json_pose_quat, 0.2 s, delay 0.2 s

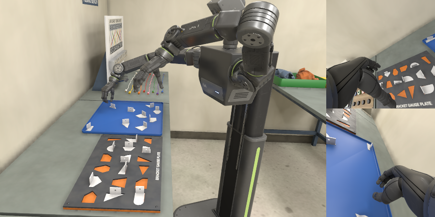R 535 -498 72, 0 2 -100, 87 49 1, 20, tips 13 23 105, 20 55 105, 5 56 105, -8 34 55, -18 32 50. L 459 116 324, 0 0 -100, -100 0 0, 81, tips 13 10 103, 18 -89 104, 3 -90 105, -11 -90 102, -24 -88 86. Base. Camera 705 960 571, -32 -88 -35, -94 33 4
{"right": {"position": [0.535, -0.498, 0.072], "rotation": [0.007, -0.504, -0.863, -0.010], "gripper": 0.020, "thumb": [0.013, 0.023, 0.105], "index": [0.020, 0.055, 0.105], "middle": [0.005, 0.056, 0.105], "ring": [-0.008, 0.034, 0.055], "little": [-0.018, 0.032, 0.050]}, "left": {"position": [0.459, 0.116, 0.324], "rotation": [0.001, 0.708, -0.706, -0.001], "gripper": 0.081, "thumb": [0.013, 0.010, 0.103], "index": [0.018, -0.089, 0.104], "middle": [0.003, -0.090, 0.105], "ring": [-0.011, -0.090, 0.102], "little": [-0.024, -0.088, 0.086]}, "base": [0.000, 0.000, 0.000]}

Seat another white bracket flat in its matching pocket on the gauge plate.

{"right": {"position": [0.507, -0.548, 0.059], "rotation": [0.000, -0.469, -0.883, -0.002], "middle": [0.005, 0.055, 0.105], "little": [-0.017, 0.033, 0.049]}}
